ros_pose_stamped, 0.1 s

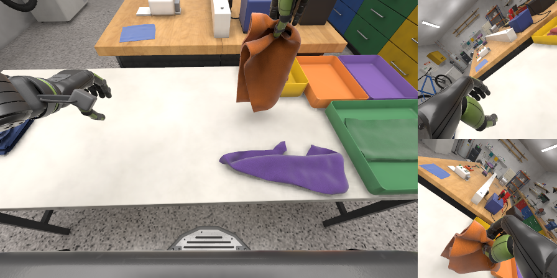R 536 -154 317, 16 0 -99, 99 0 16, 7, tips 13 38 123, 20 59 125, 4 60 125, -13 56 122, -28 56 109. L 415 264 196, 29 -1 -96, -96 0 -29, 46, tips 15 -17 124, 21 -77 126, 4 -77 125, -13 -78 121, -27 -79 110. Base. Head 0 55. Camera 94 1 508, 57 0 -82, 0 -100 0
right_pose: {position: {x: 0.5361, y: -0.1537, z: 0.3170}, orientation: {x: 0.705, y: 0.704, z: 0.057, w: 0.059}}
right_gripper: {position: 0.0068}
right_thumb: {thumb_x: 0.0127, thumb_y: 0.0375, thumb_z: 0.1229}
right_index: {index_x: 0.0204, index_y: 0.0592, index_z: 0.1253}
right_middle: {middle_x: 0.0042, middle_y: 0.0596, middle_z: 0.1251}
right_ring: {ring_x: -0.0127, ring_y: 0.0556, ring_z: 0.1224}
right_little: {little_x: -0.0277, little_y: 0.0557, little_z: 0.1094}
left_pose: {position: {x: 0.4151, y: 0.2635, z: 0.1960}, orientation: {x: -0.700, y: 0.698, z: -0.107, w: 0.102}}
left_gripper: {position: 0.0457}
left_thumb: {thumb_x: 0.0147, thumb_y: -0.0165, thumb_z: 0.1242}
left_index: {index_x: 0.0211, index_y: -0.0771, index_z: 0.1256}
left_middle: {middle_x: 0.0040, middle_y: -0.0773, middle_z: 0.1254}
left_ring: {ring_x: -0.0126, ring_y: -0.0776, ring_z: 0.1212}
left_little: {little_x: -0.0275, little_y: -0.0791, little_z: 0.1097}
base: {forward: 0.0000, left: 0.0000, turn_left: 0.000}
head: {pan: -0.001, tilt: 0.961}

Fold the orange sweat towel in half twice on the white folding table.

right_pose: {position: {x: 0.5353, y: -0.1536, z: 0.3177}, orientation: {x: 0.705, y: 0.704, z: 0.057, w: 0.060}}
right_gripper: {position: 0.0000}
right_thumb: {thumb_x: 0.0166, thumb_y: 0.0524, thumb_z: 0.1174}
right_index: {index_x: 0.0202, index_y: 0.0504, index_z: 0.1221}
right_middle: {middle_x: 0.0041, middle_y: 0.0551, middle_z: 0.1233}
right_ring: {ring_x: -0.0125, ring_y: 0.0537, ring_z: 0.1216}
right_little: {little_x: -0.0276, little_y: 0.0561, little_z: 0.1094}
left_pose: {position: {x: 0.4143, y: 0.2636, z: 0.1962}, orientation: {x: -0.700, y: 0.698, z: -0.107, w: 0.102}}
left_gripper: {position: 0.0459}
left_thumb: {thumb_x: 0.0149, thumb_y: -0.0170, thumb_z: 0.1243}
left_index: {index_x: 0.0210, index_y: -0.0768, index_z: 0.1256}
left_middle: {middle_x: 0.0040, middle_y: -0.0774, middle_z: 0.1254}
left_ring: {ring_x: -0.0126, ring_y: -0.0778, ring_z: 0.1212}
left_little: {little_x: -0.0274, little_y: -0.0793, little_z: 0.1097}
base: {forward: -0.0059, left: 0.0582, turn_left: -0.001}
